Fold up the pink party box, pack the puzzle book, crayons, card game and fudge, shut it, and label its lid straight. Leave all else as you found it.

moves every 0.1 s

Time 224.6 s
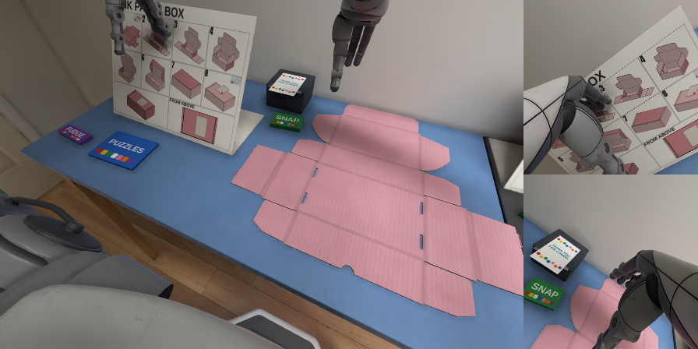C549 R541555366500600500542500591104t509490633i525612635m507613635r489613631e602517295 L439546384500600500457500410104t509510633i525388635m507387635r489387631e370543315 E525549

R501499499 L500499498
B496499500
R500499498 B485495500
B470490500
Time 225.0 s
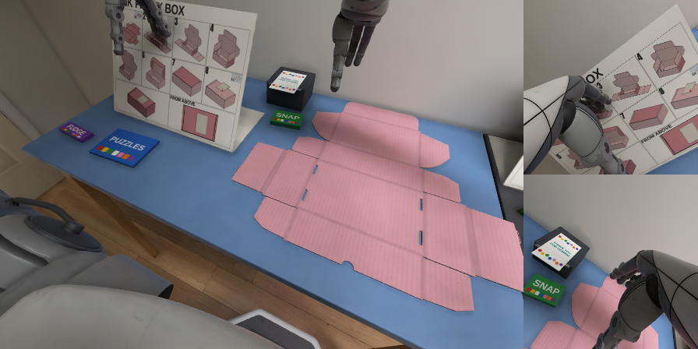C550 R541556365500600499542501591104t509490633i525612635m507613635r489613631e602517294 L439546383500600499457500410104t509510633i525388635m507387635r489387631e370543315 E525549

B458486499
B450484499
B447483499
B450483500
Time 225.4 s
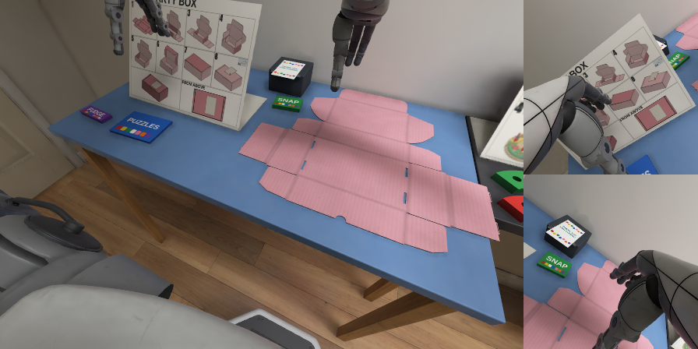C549 R541555366500600500542500591104t509490633i525612635m507613635r489613631e603517298 L439545384500600500457500410104t509510633i525388635m507387635r489387631e370544318 E525549

B457486500
B468490499
B482494499
hold
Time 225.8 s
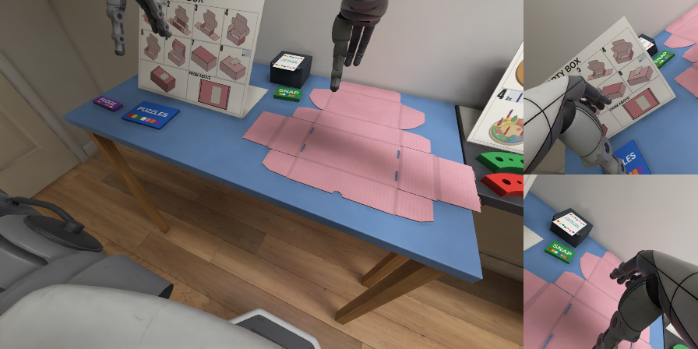C549 R541555367500600500542500591104t509490633i525612635m507613635r489613631e602517296 L439546385500600500457500410104t509510633i525388635m507387635r489387631e370544317 E525549

hold
L501499500
hold
hold
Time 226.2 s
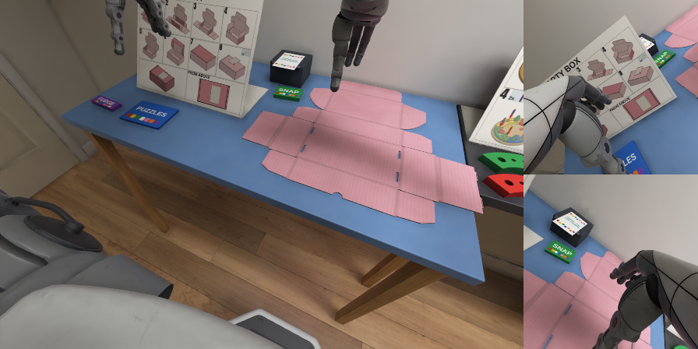C549 R541555366500600500542500591104t509490633i525612635m507613635r489613631e602517295 L439545384500600500457500410104t509510633i525388635m507387635r489387631e370543315 E525549

hold
hold
hold
hold
hold
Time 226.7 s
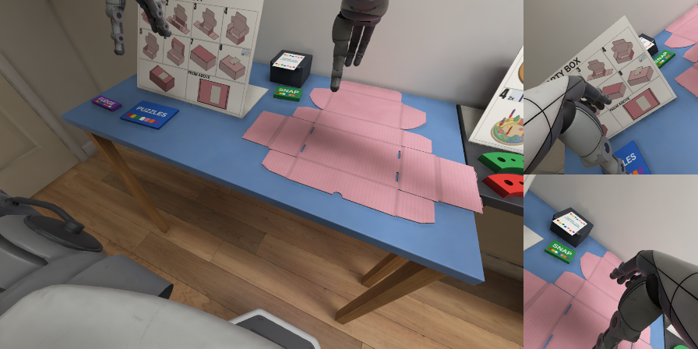C549 R541555366500600500542500591104t509490633i525612635m507613635r489613631e602517295 L439546384500600500457500410104t509510633i525388635m507387635r489387631e370543315 E525549

E491497
E468490
E438480
E416473
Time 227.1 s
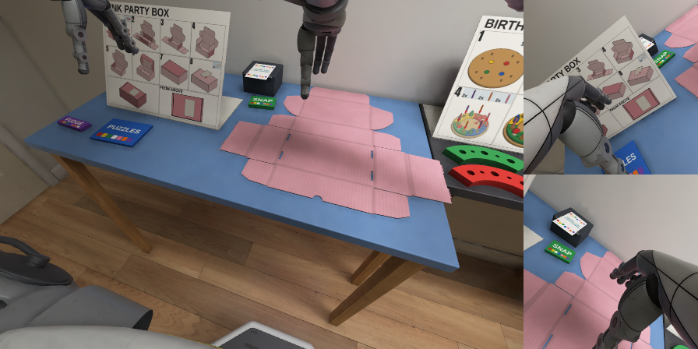C546 R519556370500600500528500596104t509490633i525612635m507613635r489613631e591518309 L416547372500600500472500404104t509510633i525388635m507387635r489387631e358544293 E516546

E414472
E435479
hold
hold
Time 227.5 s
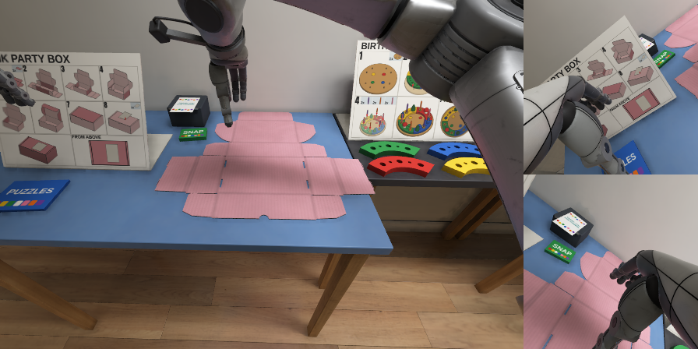C541 R482558370500600500501500600104t509490633i525612635m507613635r489613631e567520330 L382548344500600500498500400104t509510633i525388635m507387635r489387631e347546252 E500541

hold
hold
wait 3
Ri499500500m500498500
Ri497500500m499479498r500489501
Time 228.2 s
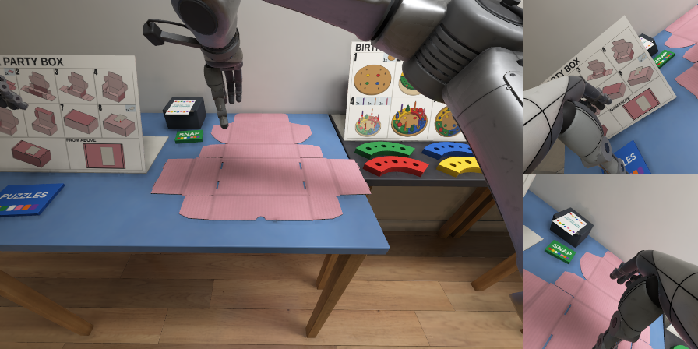C541 R481558369500600500500500600104t509490633i524612635m506611635r489613631e566520331 L381548343500600500499500400104t509510633i525388635m507387635r489387631e347546251 E500541

Ri494500500m498453484r499455493
Ri493500500m500442458r499437468
Rm501460454r500448443
Rm502484468r500477450
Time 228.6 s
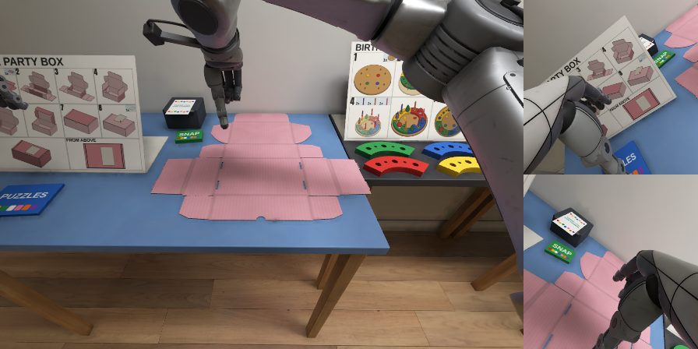C541 R481558369500600500500500600074t509490633i517611635m506549591r488544586e566520331 L381548343500600500499500400104t509510633i525388635m507387635r489387631e347546251 E500541

Rr501495478
Rm500499493r501500493
Rt500502501i499500500
R505503496t501506501i500496501m500500497 L507501500500503500500t501496501i500504501m500504500r500504500
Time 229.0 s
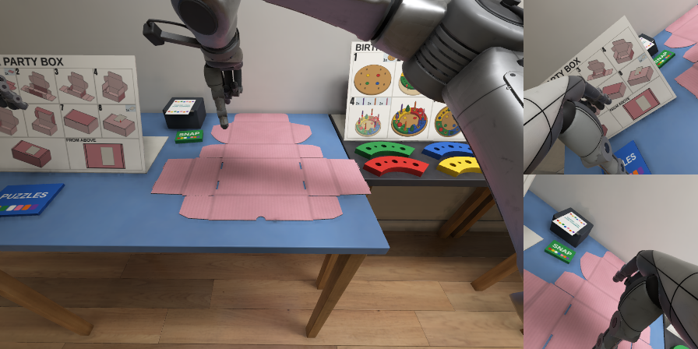C541 R481558369500600500500500600072t509491633i516610635m506547581r489543572e566520331 L381548343500600500499500400104t509510633i525388635m507388635r489387631e347546251 E500541

R510508491t502509501i500493501 L518505502500507500500t501493501i500507501m500507500r500507500
R514511488t502510500i500491500 L525508504500509500500t502491500i500509500m500510500r500510500
R515512486i500490499 L526509504500510500500t501495500i500505500m500501500r500505500
R514513484i500490498 L526509504501511500500t500492501i500503500m500502500r500505500
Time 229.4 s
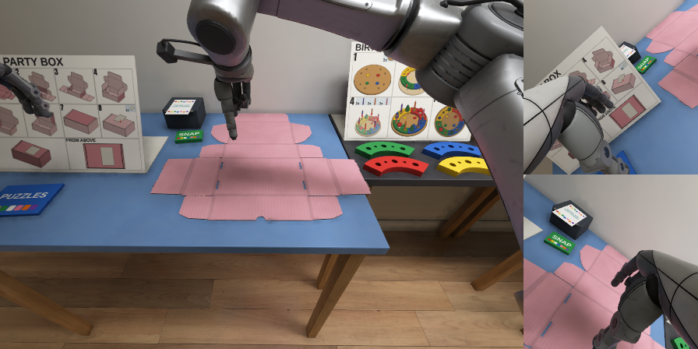C541 R486563364500600500500500600053t511503634i517597635m507547580r489543572e572522331 L391552345500600500485500401088t510500634i525397636m506395635r489396631e347544252 E500541

R515513484t501502499i500490495 L527509504501511499500t500499500i500501500m500502500r500501500
R516514483t501505500i500490492 L530510505500511499500t500498500i500503500m500505500r500503500
R517515483t502509496i500491490 L531510506500512500500t499502500i500499500m500501500
R518516482t502510492i500491493 L532511506501513500500t500487500i500507500m500504500r500502500
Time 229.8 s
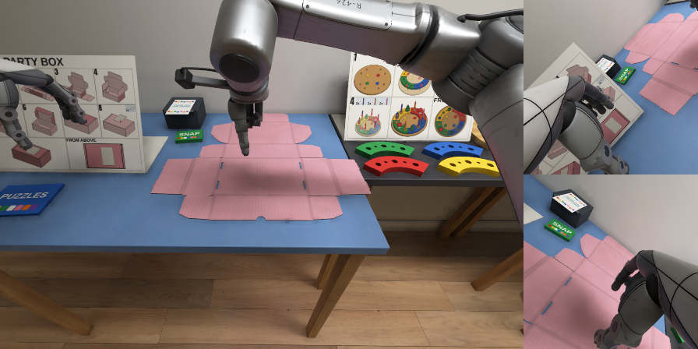C541 R493570357500600500500500600039t512510632i517583625m507547580r489543572e579524330 L404557347499600500468500405084t511498635i525399636m506398635r489399631e348545258 E500541

R518517482t503510490i500496497 L533513505501513499500t500500499i500501500m500502500
R519519481t502509492i500497499 L534513504500513499500t499499500i500501500m500502500
R519519480t500505499i500496499m500500499r500500499 L535512505500514499500t499506499
R520517481t500508502i502489497m500500497r500501497 L537512506500514500500t500502500
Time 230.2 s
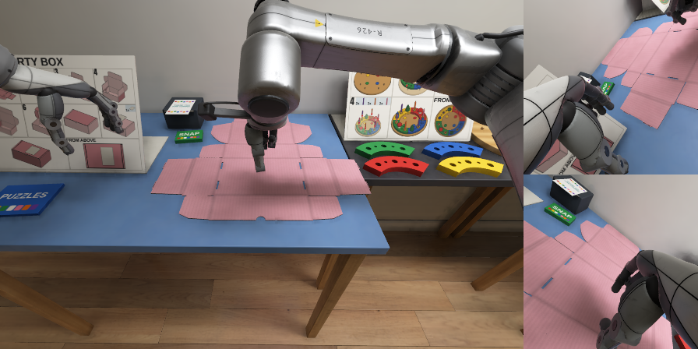C541 R501579349500600500500500600026t514520624i517577623m507547580r489543571e587528329 L418563350500600500449500414080t511497634i525401636m506400635r489400631e351552270 E500541

R520517481t500498500i500500501m500499500r500501500 L537512508500514500500
R521516481t500500497i499504501m500500501r500500501 L538511508501515499500
R521516481t500500497 L539511507501515499500
R519515482t499500500i500500499 L539513507500515500500
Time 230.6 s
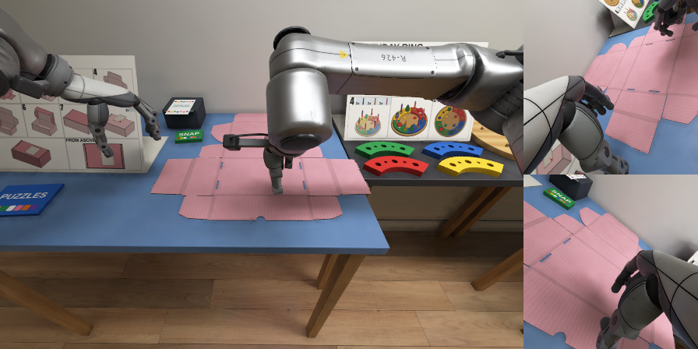C541 R509586341500600500500500600026t515521622i517579623m507547580r489543572e594531327 L435569353500600500431500428080t511497634i525401636m506400635r489400631e357559284 E500541

R517516483t500502500i500501500 L537516509500514500500
R516514484 L536517511500513499500
R515512486 L537517511501513499500
R514512488 L537517512501512499500
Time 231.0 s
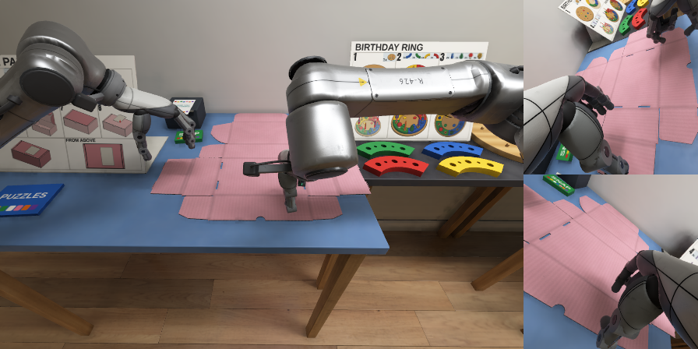C541 R516592335500600500500500600025t515522623i517579623m507547580r489543572e600534325 L451577358500600500418500443080t511497634i525401636m506400635r489400631e366567298 E500541

R513512488 L536516512501511500500
R510509491 L535516513501511500500
L535516512500510500500
R501500498500499500500 L532516512500510500500
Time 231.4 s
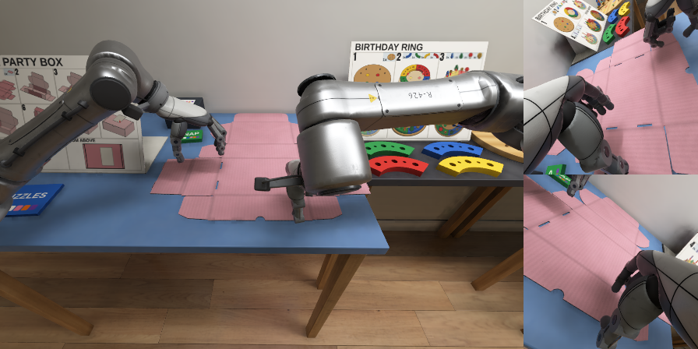C541 R519596332500600500500500600025t515522623i517580623m507547580r489543572e603537324 L466584364500600499410499457080t511497634i525401636m506400635r489400631e377572309 E500541

L529514511501509499500
L528513510501509499500
L528513510501509500500
R500499499 L528512510501509500500
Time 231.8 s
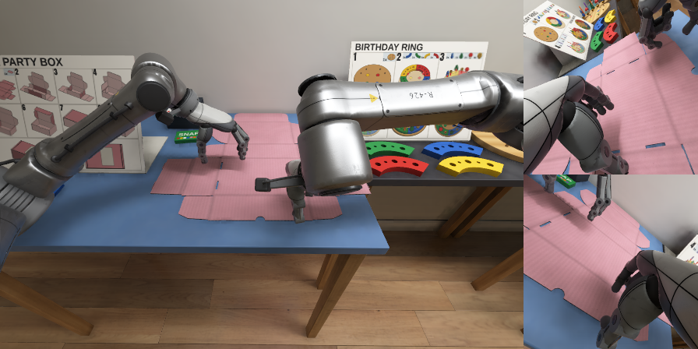C541 R519596332500600500499500600025t515522623i517580623m507547580r489543572e603537324 L478591369500600500404500471080t511497634i525401636m506400635r489400631e388576317 E500541

L527512511501508499500
L526510511501508499500
L524510510500507500500
L517507507500505500500
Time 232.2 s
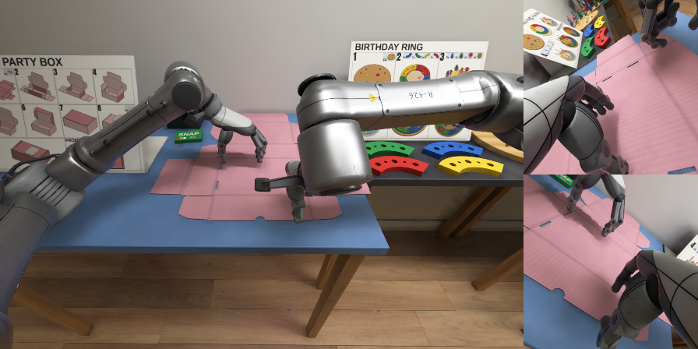C541 R519595332500600500499500600025t515522623i517580623m507547580r489543572e603536324 L489596374500600499402500482080t511497634i525401636m506400635r489400631e399578322 E500541

L508502502
hold
L499499499501500500500
hold
L500499499
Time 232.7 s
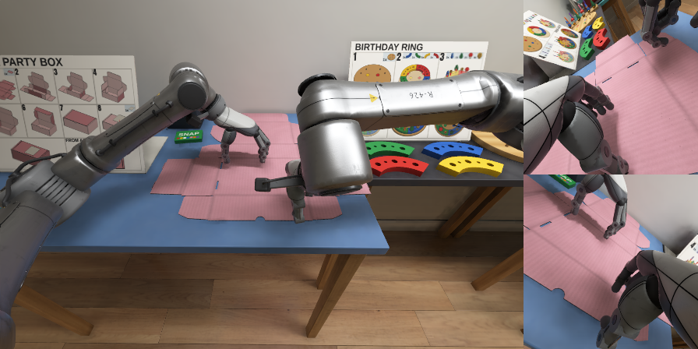C541 R519595332500600500499500600025t515522623i517580623m507547580r489543572e603536324 L490596374500600500401500483080t511497634i525401636m506400635r489400631e400578323 E500541

hold
hold
R500499498 L500498498
hold
L500498499
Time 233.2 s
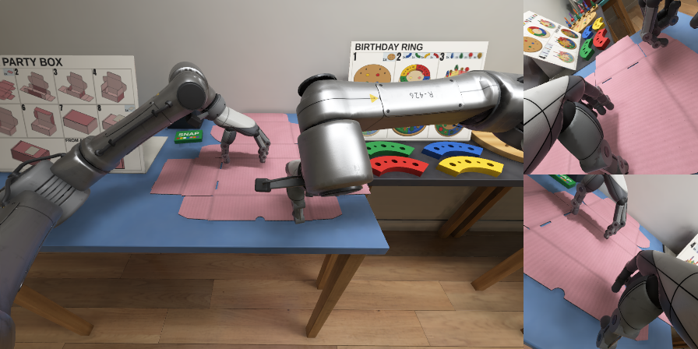C541 R519595331500600500499500600025t515522623i517580623m507547580r489543572e603536324 L490595374500600500401500483080t511497634i525401636m506400635r489400631e400578323 E500541

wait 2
L500500499
L500502499
R500499499 L500504498
L500505499
